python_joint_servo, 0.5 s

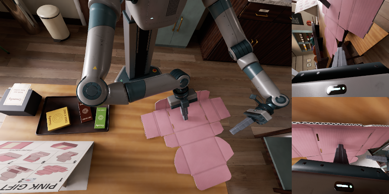R joints 67 31 -88 118 -142 77 -78, 606 -46 819, 50 20 -84, 13 95 30, 0. L joints 51 25 -36 51 103 -73 21, 776 158 822, 17 -86 -48, -28 43 -86, 0. Torso joints 680. Base. Camera 683 -393 1482, -36 26 -90, 40 91 11
right.servo_j([1.173, 0.540, -1.538, 2.054, -2.476, 1.342, -1.365])
right.gripper.move(0.000)
left.servo_j([0.896, 0.445, -0.637, 0.885, 1.791, -1.279, 0.361])
left.gripper.move(0.000)
torso.move(0.680)
base.move(0.000, 0.000, 0.000)

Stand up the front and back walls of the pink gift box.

right.servo_j([1.158, 0.534, -1.550, 2.027, -2.479, 1.326, -1.372])
left.servo_j([0.949, 0.235, -0.647, 0.563, 1.739, -1.208, 0.191])
left.gripper.move(0.002)
torso.move(0.679)
